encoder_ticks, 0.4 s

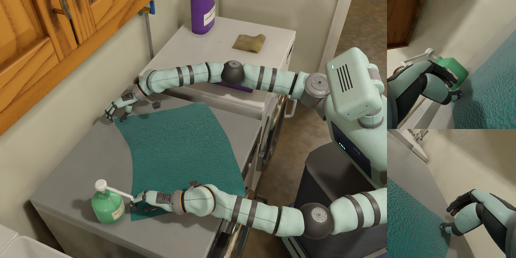R joints 106 66 -75 38 113 -35 0, 851 -447 21, 43 1 -90, 90 1 43, 26, tips 12 20 104, 17 58 105, 4 59 105. L joints 111 21 -64 37 48 -26 46, 866 -57 19, 57 -27 -78, -70 33 -63, 17, tips 14 -27 103, 18 -57 105, 4 -57 105. Torso joints 54. Camera 893 500 892, -23 -65 -72, -93 36 -3
3255,2800,1197,2480,3329,1646,2042,26,12,20,104,17,58,105,4,59,105,3313,2289,1319,2472,2599,1758,2569,17,14,-27,103,18,-57,105,4,-57,105,54

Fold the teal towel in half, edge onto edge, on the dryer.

3248,2788,1196,2468,3313,1686,2041,27,12,19,104,17,59,105,4,59,105,3310,2270,1325,2433,2551,1800,2580,14,12,-26,105,18,-53,106,4,-53,106,54
